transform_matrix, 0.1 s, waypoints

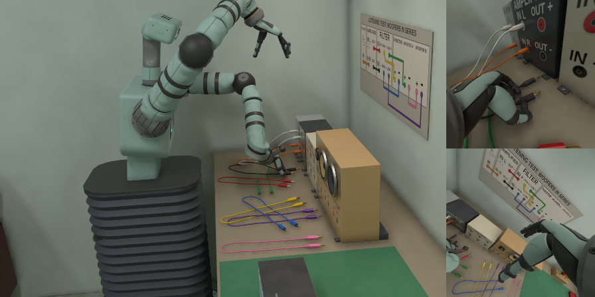R 457 -141 1305, -6 10 -99, 100 -7 -6, 81, tips 13 -10 103, 18 89 104, 3 90 105. L 508 73 805, 50 -4 -86, -10 -100 0, 11, tips 14 -22 90, 14 -57 91, 5 -36 62. Base. Camera 293 -1737 1562, -1 94 -33, 100 -2 -9
right matrix: 0.072 0.996 -0.055 0.457 0.992 -0.066 0.104 -0.141 0.100 -0.062 -0.993 1.305; gripper: 0.081; thumb: 0.013 -0.010 0.103; index: 0.018 0.089 0.104; middle: 0.003 0.090 0.105
left matrix: 0.861 -0.095 0.500 0.508 -0.084 -0.995 -0.044 0.073 0.502 -0.004 -0.865 0.805; gripper: 0.011; thumb: 0.014 -0.022 0.090; index: 0.014 -0.057 0.091; middle: 0.005 -0.036 0.062
base: 0.000 0.000 0.000

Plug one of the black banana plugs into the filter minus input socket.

right matrix: 0.072 0.996 -0.053 0.456 0.992 -0.066 0.104 -0.141 0.100 -0.060 -0.993 1.305
left matrix: 0.862 -0.084 0.500 0.510 -0.075 -0.996 -0.039 0.073 0.501 -0.003 -0.865 0.797; gripper: 0.012; thumb: 0.013 -0.022 0.090; index: 0.014 -0.056 0.092; middle: 0.005 -0.036 0.063
base: 0.000 0.001 0.000
